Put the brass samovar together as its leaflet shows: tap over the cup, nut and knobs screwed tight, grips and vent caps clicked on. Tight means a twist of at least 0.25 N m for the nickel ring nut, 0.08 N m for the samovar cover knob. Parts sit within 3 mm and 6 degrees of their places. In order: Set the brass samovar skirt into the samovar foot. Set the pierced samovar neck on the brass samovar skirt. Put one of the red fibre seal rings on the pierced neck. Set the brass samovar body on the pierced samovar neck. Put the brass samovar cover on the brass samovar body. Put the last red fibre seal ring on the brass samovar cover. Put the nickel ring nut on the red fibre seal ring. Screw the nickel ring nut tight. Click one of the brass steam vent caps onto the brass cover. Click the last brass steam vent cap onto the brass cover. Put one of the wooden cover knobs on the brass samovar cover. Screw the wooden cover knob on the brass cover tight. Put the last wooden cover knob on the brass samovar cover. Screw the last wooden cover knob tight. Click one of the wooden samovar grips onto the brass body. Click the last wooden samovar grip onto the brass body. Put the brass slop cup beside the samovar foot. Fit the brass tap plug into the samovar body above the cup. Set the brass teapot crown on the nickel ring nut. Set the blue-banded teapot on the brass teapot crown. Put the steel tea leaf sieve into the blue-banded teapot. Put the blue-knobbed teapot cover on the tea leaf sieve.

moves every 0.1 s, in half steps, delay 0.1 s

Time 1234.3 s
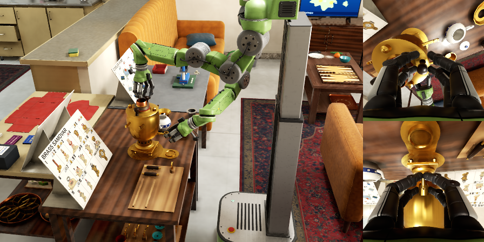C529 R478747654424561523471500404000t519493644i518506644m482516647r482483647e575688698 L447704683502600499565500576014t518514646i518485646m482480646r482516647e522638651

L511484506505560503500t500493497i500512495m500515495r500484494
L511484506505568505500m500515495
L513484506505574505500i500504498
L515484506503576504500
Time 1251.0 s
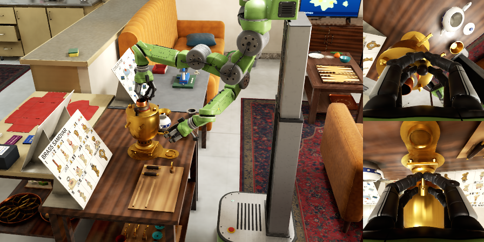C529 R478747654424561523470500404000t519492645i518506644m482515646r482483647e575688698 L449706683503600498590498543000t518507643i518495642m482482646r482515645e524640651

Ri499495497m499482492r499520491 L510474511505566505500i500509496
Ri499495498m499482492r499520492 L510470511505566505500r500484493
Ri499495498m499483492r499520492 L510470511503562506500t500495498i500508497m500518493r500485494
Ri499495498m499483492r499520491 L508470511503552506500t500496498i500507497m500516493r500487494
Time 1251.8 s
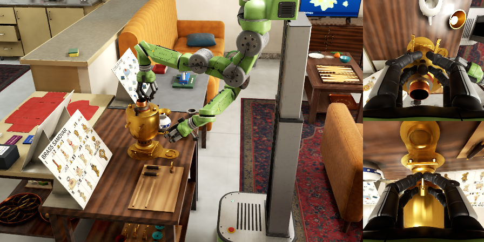C529 R478747654424561523470500404000t519492645i518506644m482515646r482483647e575688698 L451704684501600500598499482010t518513646i518488646m482480648r482518648e526644650

Ri499495497m499482492 Lm500508498r500496499e454540518
Ri499495497m499482492 Lm500509497r500495498
Ri499495497m499482492 L502482502503504504500m500510497r500494498
Ri499495498m499482492r499520492 L508486499503522504500m500511497r500493498
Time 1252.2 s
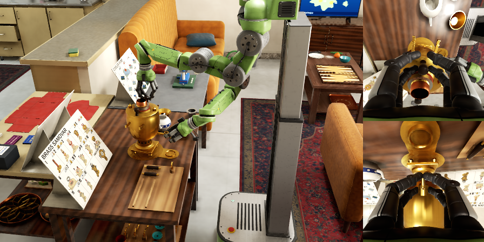C529 R478747654424561523470500404000t519492645i518506644m482515646r482483647e575688698 L451703685501600500598499481011t518514646i518487646m482482648r482519648e526643650

Ri499495498m499482492 L515494495500542502500
Ri499495498m499482492r499520492 L517496493500556502500m500510497r500490497
Rm499482492 L517498493500564502500m500511496r500489496
Rm499482492 L517498493500566500500m500512495r500489496
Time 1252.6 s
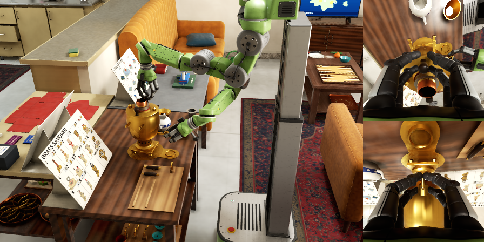C529 R478747654424561523471500404000t519492645i518506644m482515646r482483647e575688698 L453703684500600500584500445011t518514646i518487646m482483648r482518648e528646649

Rm499482492 L517498493500566500500m500512495r500488496
Rm499482492 L515500493500560500500m500513495r500488496
Rm499482492 L515500493500552500500m500513495r500487495
Rm499482492 L513502496500530500500r500486495
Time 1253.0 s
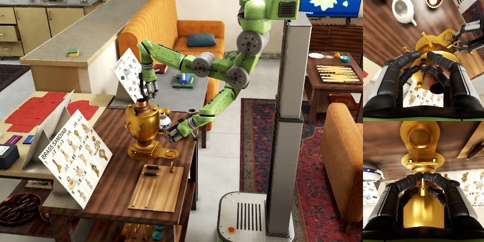C529 R478747654424561523471500404000t519492645i518506644m482515646r482483647e575688698 L454703682500600501551500414011t518514646i518487646m482483648r482518648e529648648

Rm499482492 L512502498500510500500m500514494
Rm499482492 Lr500485494e458504515
Rm499482492 Lm500515494r500484494
Rm499482492 Lr500483493
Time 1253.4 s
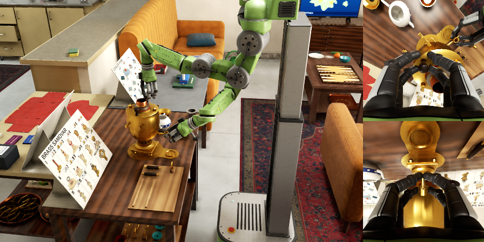C529 R478747654424561523471500404000t519492645i518506644m482515646r482483647e575688698 L454703682500600501547500412011t518514646i518487646m482483647r482518648e529650648

Rm499482492 Lm500516494
Lr500482493
Lm500517493
L510502498m500518493r500481492
L512506498r500480492
L512508498m500519493
Lr500479492
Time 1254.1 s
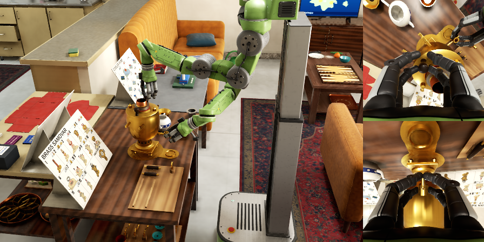C529 R478747654424561523471500404000t519492645i518506644m482515646r482483647e575688698 L454703682500600501547501412011t518514646i518487646m482483647r482517647e529650648

Lm500520492
Lr500478491
Lm500521492
L508502499500500500500r500477490
Lm500522491
Lr500476490
L510502498m500523491r500475490
L508502499r500475489
Lr500474489
Lm500524490
hold
Lt500504500i500495500m500521490r500477489
L510504500t500509500i500490500m500515491r500483490
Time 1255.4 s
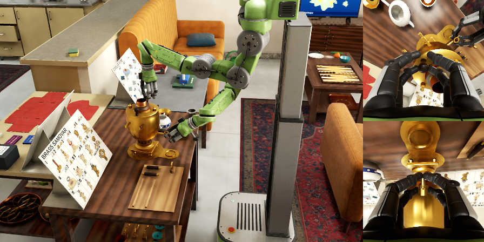C529 R478747654424561523471500404000t519492645i518506644m482515646r482483647e575688698 L454703682500600501548501412013t518515646i518486646m482483647r482517647e529650648

L512504500498500498500m500514492r500484490
Lm500513493r500485491
L509498503500492500500m500513494r500486493
L507496507500458500500m500512495r500487494
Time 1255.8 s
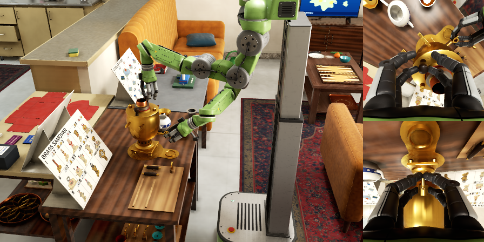C529 R478747654424561523471500404000t519492645i518506644m482515646r482483647e575688698 L454703682501600500550500413030t518523646i518477646m482483645r482517645e529649649

L504496510500422500500m500510495r500488494
L500496510500406502500m500510496r500489495
L497498509500404502500m500509497r500490496
L497500505500404502500m500508498r500491497
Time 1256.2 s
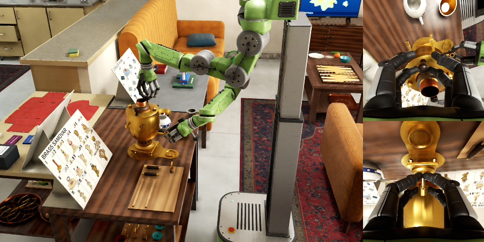C529 R478747654424561523471500404000t519492645i518506644m482515646r482483647e575688698 L452703684501600500592499461030t518523646i518477646m482482644r482517644e527644650

L494498501500406502500m500507498r500492497
L494496499500406502500m500506498r500493498
L491492497500404502500m500506499r500494499
L491490497501404504500m500505499r500496500
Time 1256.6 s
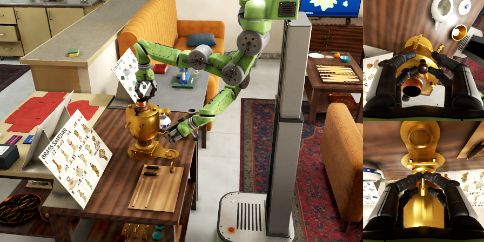C529 R478747654424561523471500404000t519492645i518506644m482515646r482483647e575688698 L449704684502600499595499531030t518523646i518477646m482481645r482517644e524638651

L493486495501414506500t500497500i500503500m500501500r500501501
L498482498503450506500t500491500i500509500m500498501r500504502
L500482500503484506500t500488500i500512500m500497501r500505502
L500480502t500500499i500501499m500502500r500500501
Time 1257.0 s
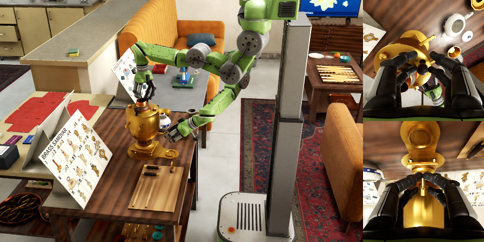C529 R478747654424561523471500404000t519492645i518506644m482515646r482483647e575688698 L448706683503600499575499566015t518515647i518484647m482479646r482520646e523638651

Rr500520491 Lt500501498i500503497m500508498r500492498
Lt500497497i500508495m500515496r500485495
Lt500492497i500512495m500517494r500484494
Rt499501500
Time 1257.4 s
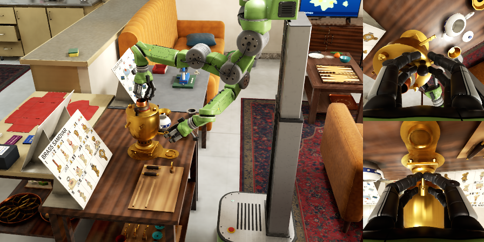C529 R478747654424561523471500404000t519492645i518506644m482515646r482483647e575688698 L448706683503600499575499566004t518512644i518492642m482482646r482516645e523638651

L503472504503504508500i500504498
L505474505503526506500
Rt500502499 L507476507505548505500i500501500
L510474509505564505500
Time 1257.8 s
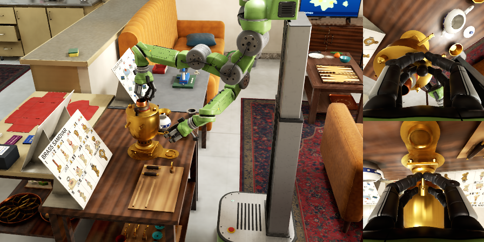C529 R478747654424561523471500404000t518492645i518506644m482515646r482483647e575688698 L449707683503600499586498551000t518509643i518495641m482484645r482512644e524640650

L512472510505572505500
L512470510505574505500
L512470510505572505500
L510470511505568505500
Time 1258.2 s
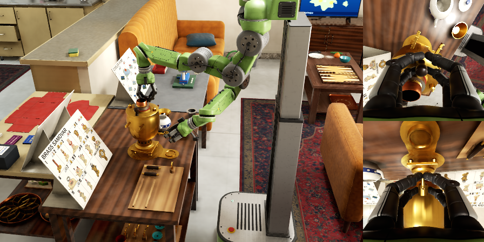C529 R478747654424561523470500404000t519492645i518506644m482515646r482483647e575688698 L452707683503600499600497499000t518509643i518495641m482485645r482509644e526643650

L510472512503556506500
L508472513503532506500
L506474513503512506500r500492496
hold
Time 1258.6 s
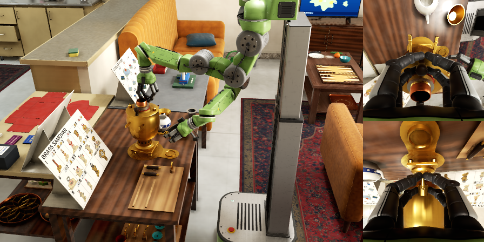C529 R478747654424561523470500404000t519492645i518506644m482515646r482483647e575688698 L452707683502600499596498473000t518509643i518495641m482485646r482511644e527645649

hold
L504470513
L504470513
hold
hold
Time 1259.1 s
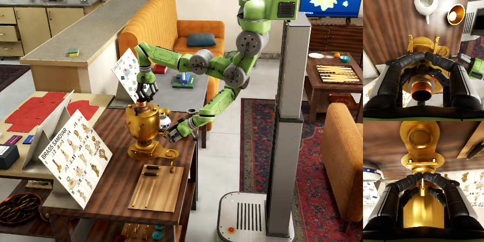C529 R478747654424561523470500404000t519492645i518506644m482515646r482483647e575688698 L452706683502600500596498473000t518509643i518495641m482484646r482514646e527645650

hold
hold
L506472511501500506500
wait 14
L511490502500500502500
Rm500483493
hold
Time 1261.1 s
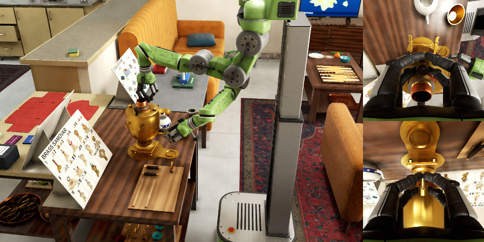C529 R478747654424561523470500404000t519492645i518506644m482515646r482483647e575688698 L452707683503600500596497472000t518509643i518495641m482484645r482511644e527645649

hold
Rr500520492
L508490501
hold
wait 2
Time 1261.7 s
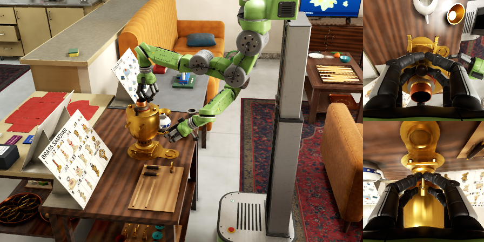C529 R478747654424561523471500404000t519492645i518506644m482515646r482483647e575688698 L452707683502600500596498472000t518509643i518495641m482484645r482511644e527645649

L509488503
L506478509501500504500t500502501i500498501m500509497r500495498
L504470513501500506500t500506502i500492503m500503499r500502500
L504468513t500509503i500487505m500498501r500506502
Rt500502499 Lt500508503i500488504m500498500r500505501
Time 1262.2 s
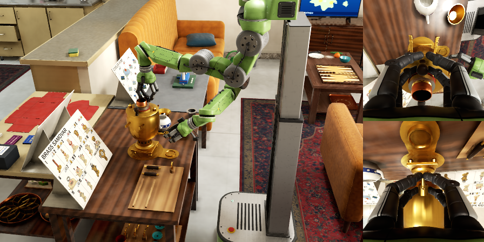C529 R478747654424561523470500404000t519492645i518506644m482515646r482483647e575688698 L452705684501600500596499472011t518515645i518488644m482481647r482518646e527644650

L507484507
Lt500504501i500495501m500498500r500503500
Lt500505500i500495501m500495500r500504500e463498510
Lt500504500m500496500
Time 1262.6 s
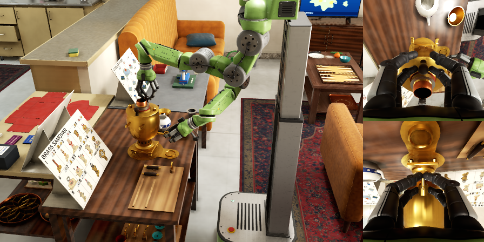C529 R478747654424561523471500404000t519492645i518506644m482515646r482483647e575688698 L451703685500600500596499472026t518521647i518479647m482479647r482521647e527644650

Rm500482492 Li500497500
L508496499500498502500
L508496501500488502500
L506496501500480502500
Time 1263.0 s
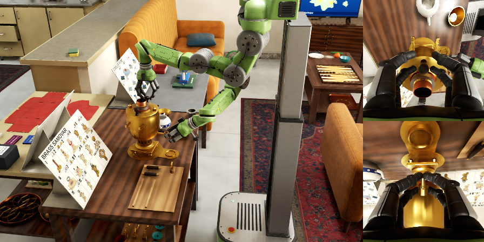C529 R478747654424561523471500404000t519492645i518506644m482515646r482483647e575688698 L451703685500600500597500476031t518524647i518477647m482476647r482523647e527644650

L504496499500476500500
L504498499502474500500
L504496499502482502500
L506494499
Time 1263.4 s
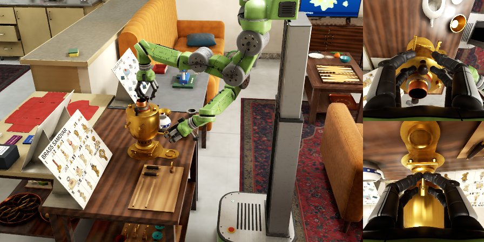C529 R478747654424561523471500404000t519492645i518506644m482515646r482483647e575688698 L451704685502600500600498492031t518524647i518477647m482476647r482523647e526643650

hold
hold
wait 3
L504486501
L502482502
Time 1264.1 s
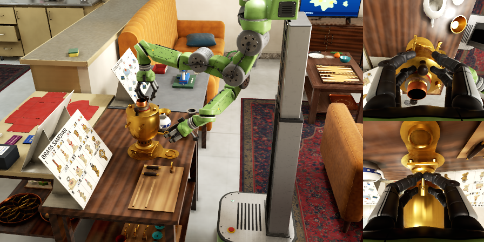C529 R478747654424561523471500404000t519492645i518506644m482515646r482483647e575688698 L451704685502600500600498492031t518524647i518477647m482476647r482523647e526643650

L502480502
hold
hold
hold
L502476502503500506500t500494500i500506500m500506500r500494500
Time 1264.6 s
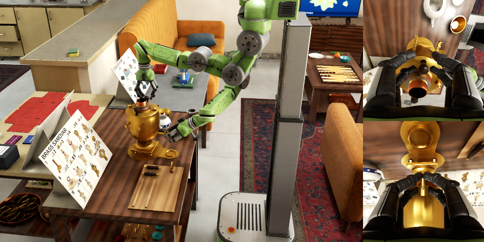C529 R478747654424561523471500404000t519492645i518506644m482515646r482483647e575688698 L451704685502600500600498492031t518524647i518477647m482476647r482523647e525642651

Lt500489500i500511500m500511500r500489500
L504484499t500491500i500509500m500509500r500491500
L504488499501500504500t500499498i500503498m500503498r500495497
Lt500498497i500506496m500508496r500489495
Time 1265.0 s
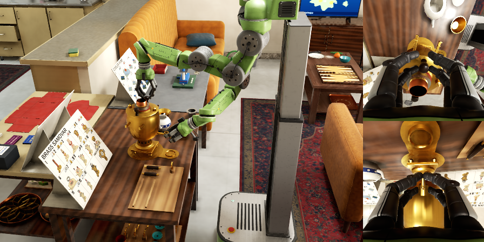C529 R478747654424561523471500404000t519492645i518506644m482515646r482483647e575688698 L450702685501600500600499492013t518514647i518485647m482483647r482519648e526642650

L504490499501504504500t500494496i500511494m500514493r500483492
L510494498500522502500m500514494r500482493
L516496497500542502500
L517496495502558502500i500502499
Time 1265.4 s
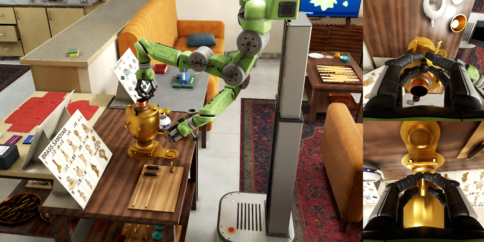C529 R478747654424561523471500404000t519492645i518506644m482515646r482483647e575688698 L451703685501600499598499481000t518509643i518495641m482484645r482519646e526643650

L517496495502568500500
L517496495500572500500
L518496497500574502500
L518498497502572502500r500485494
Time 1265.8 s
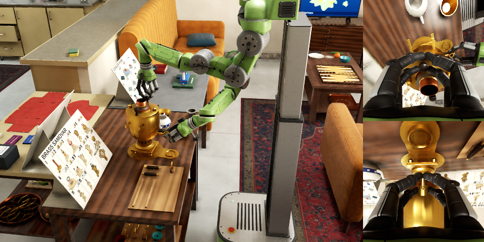C529 R478747654424561523470500404000t519492645i518506644m482515646r482483647e575688698 L452702683500600499577499436000t518509643i518495641m482484645r482517646e528646649

L518498497502570500500
L515500495500564500500
L515502495500554500500
L514504498500532498500t500502500i500497501m500507497r500490496
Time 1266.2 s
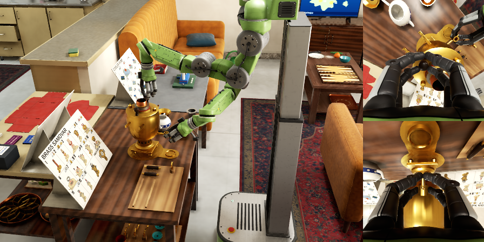C529 R478747654424561523471500404000t519492645i518506644m482515646r482483647e575688698 L453701682499600500538500407000t518509643i518495641m482487644r482515645e529649648

L512508500t500503501i500496502m500504498r500493498
Lt500502501i500497501m500506498r500492497
Lt500500501i500501500m500507497r500491496
Lt500498499i500503499m500508497r500489496
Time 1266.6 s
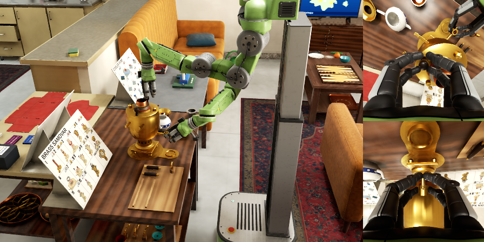C529 R478747654424561523471500404000t519492645i518506644m482515646r482483647e575688698 L454701681500600500529500404003t518511644i518492642m482487644r482515645e529649648

Lt500497499i500504499m500510497r500488496e462528513
Li500503499e462528513
Li500502499m500510496r500488495
hold
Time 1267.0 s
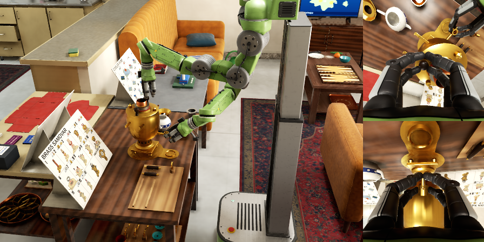C529 R478747654424561523471500404000t519492645i518506644m482515646r482483647e575688698 L454701681500600500529500404000t518509643i518495641m482487644r482515645e529651648

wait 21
L512504500i500501500m500509497r500488496
L512502500t500504501i500495502m500504499r500494498
L512502500t500510503i500486504m500495501r500503501
L512502500500496500500t500513504i500482505m500490503r500508502
L509504505500468500500m500489502r500510502
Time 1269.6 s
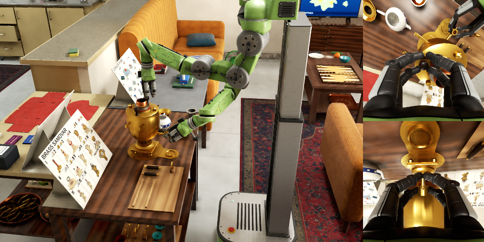C529 R478747654424561523471500404000t519492645i518506644m482515646r482483647e575688698 L454701681500600500530500404013t518516645i518487644m482485644r482515645e529651648

L506504509500434500500t500505501m500493502r500509502
L502504510500412500500r500503501
L500504510500402500500
L499502508500406500500r500499500
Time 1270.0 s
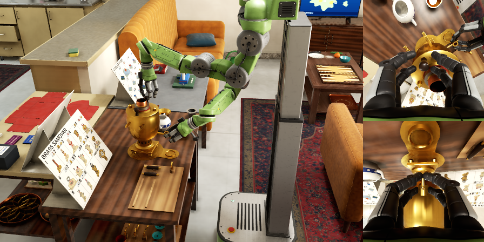C529 R478747654424561523471500404000t519492645i518506644m482515646r482483647e575688698 L453702683501600500573499432031t518523647i518477647m482476647r482524647e527647650

L499502506500418500500
L500500502500442502500
L504500499500466502500t500497500i500503500m500504500r500496500
L508498499500484502500t500491500i500509500m500509500r500491500
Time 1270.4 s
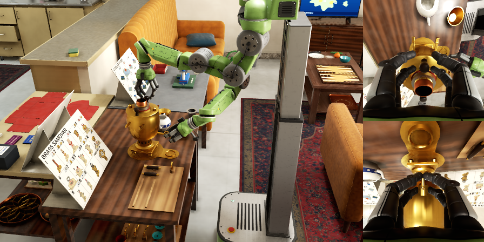C529 R478747654424561523471500404000t519492645i518506644m482515646r482483647e575688698 L451702685501600500598499478031t518523647i518477647m482476647r482524647e526643650

Lt500493500i500507500m500507500r500493500
Lt500496499i500506498m500507498r500493498
Lt500495497i500509496m500511495r500488495
Lt500491495i500514493m500517492r500482492
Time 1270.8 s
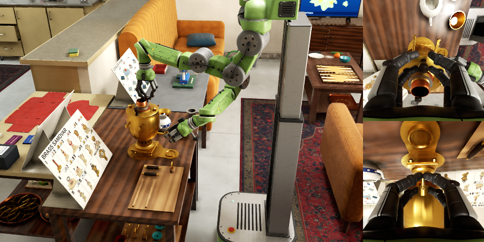C529 R478747654424561523471500404000t519492645i518506644m482515646r482483647e575688698 L451703684501600499598499482015t518515646i518485646m482482647r482519647e526643650

hold
Lt500496498i500507497
Lt500499500i500502500
Li500502500
hold
Li500502499
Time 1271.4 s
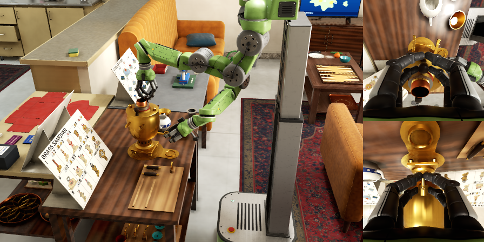C529 R478747654424561523471500404000t519492645i518506644m482515646r482483647e575688698 L451703684501600500598499482000t518509643i518495641m482483646r482518646e526643650

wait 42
L506492501500502502500
L508494499500516502500
L512494498500532502500
L514494498502544502500
L514494498502552502500
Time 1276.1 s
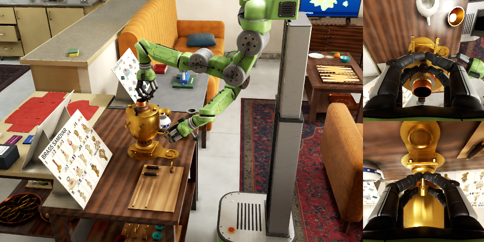C529 R478747654424561523471500404000t519492645i518506644m482515646r482483647e575688698 L452703684501600499594499466000t518509643i518495641m482483646r482518646e527645650

L514496498500554502500
L516496499500554502500
L516498497502554502500
L515500495500554500500
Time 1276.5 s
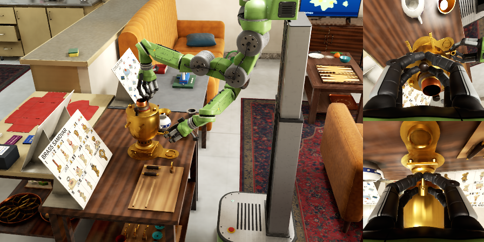C529 R478747654424561523471500404000t519492645i518506644m482515646r482483647e575688698 L453703683500600500574500432000t518509643i518495641m482484646r482518646e528647649

L515500495500552500500
L516500497500554500500
L516502497500554500500
L515502495500552500500m500514494r500485494
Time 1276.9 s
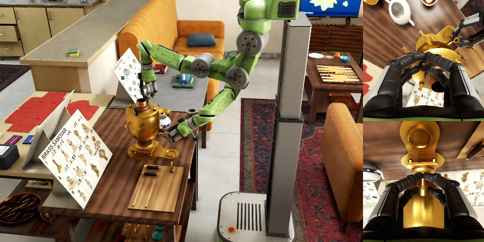C529 R478747654424561523470500404000t519492645i518506644m482515646r482483647e575688698 L453703681500600500542500409000t518509643i518495641m482484645r482516646e529650648

L516502497500542500500
L516502499500530498500
L516502499500518498500
hold
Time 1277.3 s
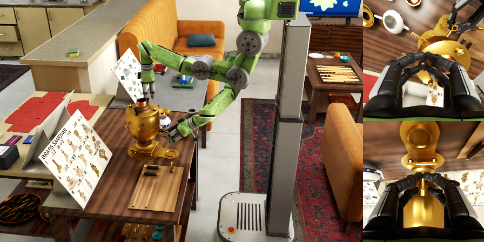C529 R478747653424561523471500404000t519492645i518506644m482515646r482483647e575688698 L453703680500600500516500401000t518509643i518495641m482485645r482515645e529651648

Le464520512
Le464518512
hold
hold
